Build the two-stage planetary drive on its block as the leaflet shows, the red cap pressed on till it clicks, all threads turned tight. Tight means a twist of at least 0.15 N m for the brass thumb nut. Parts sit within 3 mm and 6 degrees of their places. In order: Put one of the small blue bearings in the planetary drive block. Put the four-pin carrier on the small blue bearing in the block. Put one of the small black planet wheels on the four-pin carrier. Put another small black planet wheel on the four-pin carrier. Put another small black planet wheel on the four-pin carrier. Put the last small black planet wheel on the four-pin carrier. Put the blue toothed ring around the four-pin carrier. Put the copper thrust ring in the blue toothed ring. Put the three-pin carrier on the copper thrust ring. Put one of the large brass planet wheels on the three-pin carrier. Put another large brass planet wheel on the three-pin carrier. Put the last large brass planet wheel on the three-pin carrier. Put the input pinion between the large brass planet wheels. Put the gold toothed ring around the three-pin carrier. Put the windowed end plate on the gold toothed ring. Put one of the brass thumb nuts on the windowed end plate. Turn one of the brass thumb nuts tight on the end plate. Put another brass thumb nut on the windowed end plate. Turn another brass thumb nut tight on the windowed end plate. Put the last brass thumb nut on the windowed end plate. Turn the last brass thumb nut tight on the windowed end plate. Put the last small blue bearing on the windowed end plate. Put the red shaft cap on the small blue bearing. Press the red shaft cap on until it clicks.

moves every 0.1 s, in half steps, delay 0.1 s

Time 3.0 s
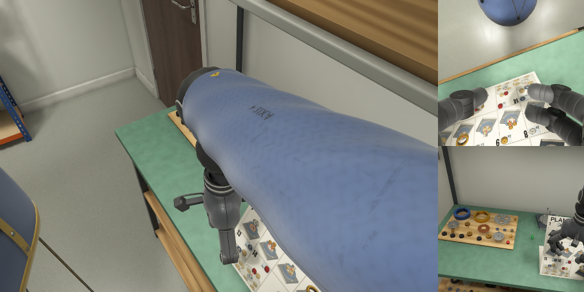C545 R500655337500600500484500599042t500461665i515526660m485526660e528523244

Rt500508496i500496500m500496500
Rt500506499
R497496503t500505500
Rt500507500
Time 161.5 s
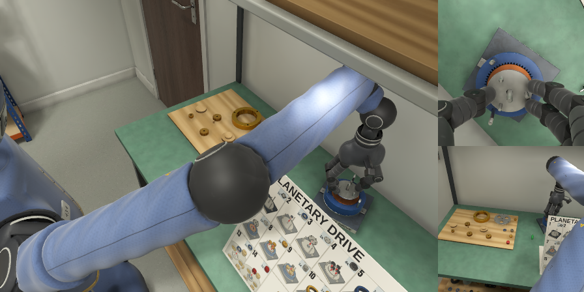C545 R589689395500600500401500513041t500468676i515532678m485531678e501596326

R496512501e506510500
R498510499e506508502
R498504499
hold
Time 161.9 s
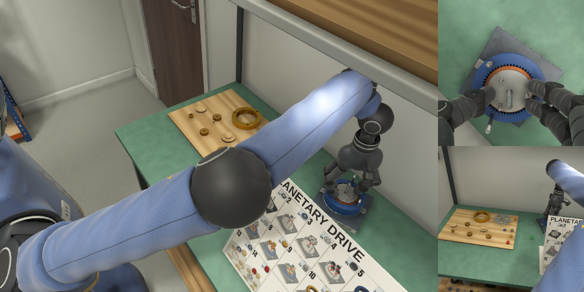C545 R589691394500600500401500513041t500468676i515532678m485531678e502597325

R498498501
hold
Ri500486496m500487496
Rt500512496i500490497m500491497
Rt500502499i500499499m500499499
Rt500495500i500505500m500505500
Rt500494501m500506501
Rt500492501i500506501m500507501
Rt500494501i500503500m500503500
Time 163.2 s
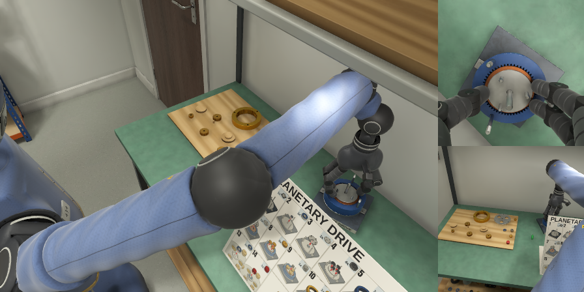C545 R589691394500600500401500513056t500459677i515537678m485537678e501596325

R498452501t500502499
R498442501
R498448501t500502500
R498460499
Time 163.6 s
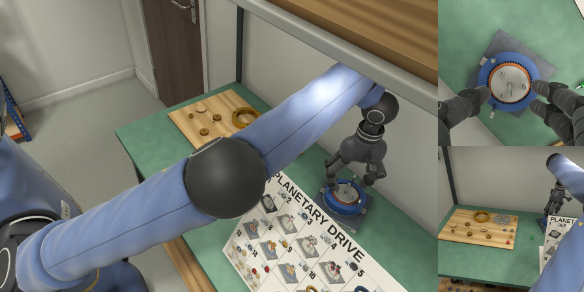C545 R589681395500600500401500513054t500461676i515537678m485537678e499593328

R498480499
hold
hold
hold
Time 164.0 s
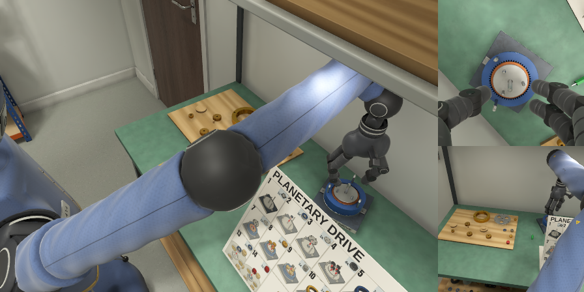C545 R589679394500600500401500513053t500461677i515537678m485537678e498592329

R493484502t500504500i500496500m500496500
R488474507t500505500i500495500m500495500
R466480521t500505500i500495500m500495500
R443498535t500501500i500499500m500499500e491490487
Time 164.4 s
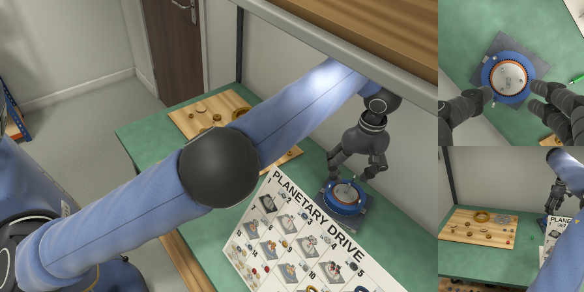C545 R586676396500600500401500513045t500465677i515533678m485533678e497590329

R423510546500498500500t500511497i500492498m500492498
R410514556t500502500i500498500m500498500
R405516559500498500500t500511497i500492498m500491498
R405514559502496501500t500497501i500502501m500502501
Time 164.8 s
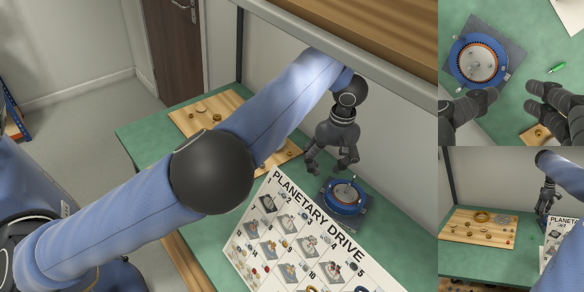C545 R569679407501600499401501512035t500471676i515529677m485529677e495588324

R405514559t500497501m500502501e498500493
R403516558501498502500
R402516560501498502500
R405516559
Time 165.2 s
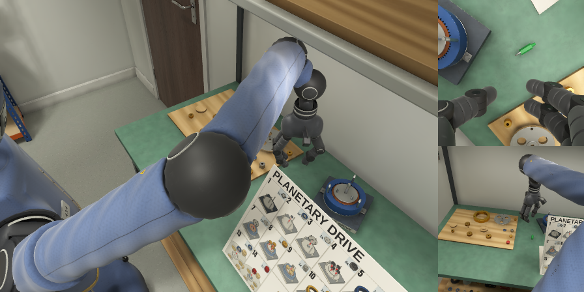C545 R549683419501600500400501510039t500469676i515530678m485530678e494587323

R407516559501496502500e504502516
R405516559
R404516561
R405516559499498502500
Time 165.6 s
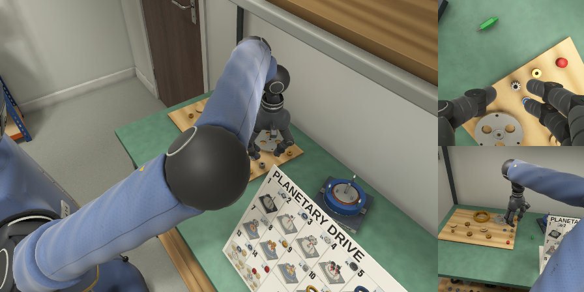C545 R530687431501600500400501508039t500469677i515530678m485530678e494587327

R405516559e504502535
R405516559501496502500e502500536
R407516558e504504537
R413514553502498501500e505506539
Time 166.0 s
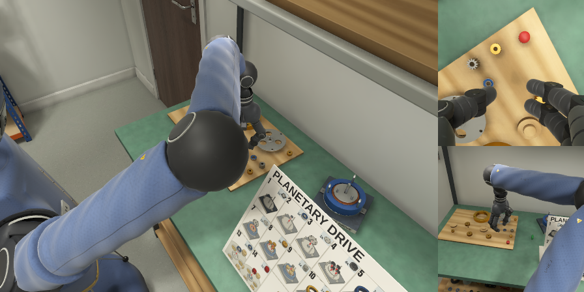C545 R510691443500600499400500506039t500469677i515530678m485530678e493586335

R431512542e505506533
R454506528
R475502513501498502500
hold
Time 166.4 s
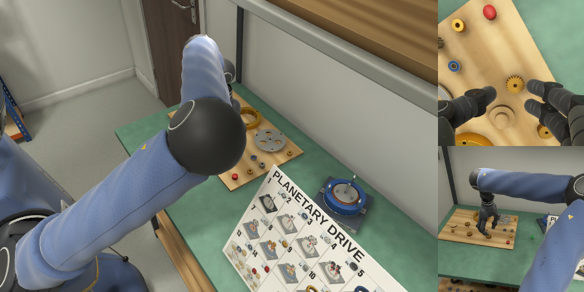C545 R500693450501600500400501505039t500469677i515530678m485530678e493586341

R498498501
hold
R498500501
R498512501
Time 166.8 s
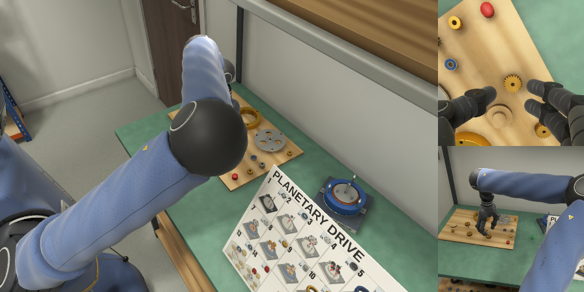C545 R500693450500600500400500504039t500469677i515530678m485530678e494587341

R498526501500498500500
R498538501
R498542499
R496536499
